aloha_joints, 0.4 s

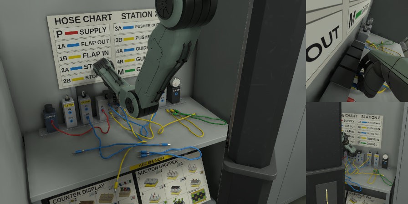R joints 39 25 75 -25 -91 104, 510 -449 90, 35 -5 -93, -72 -65 -24, 0, tips 10 47 126, 26 65 130, 8 54 76, -14 51 67. Torso joints 761. Base. Camera -57 642 733, 28 -84 -46, -95 -32 0
[0.679, 0.440, 1.311, -0.444, -1.586, 1.811, 0.00, 0.010, 0.047, 0.126, 0.026, 0.065, 0.130, 0.008, 0.054, 0.076, -0.014, 0.051, 0.067, 0.761, 0.000, 0.000, 0.000]

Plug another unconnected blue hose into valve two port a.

[0.680, 0.461, 1.286, -0.443, -1.579, 1.811, 0.00, 0.027, 0.070, 0.112, 0.030, 0.044, 0.113, 0.008, 0.054, 0.075, -0.014, 0.051, 0.067, 0.761, 0.000, 0.000, 0.000]
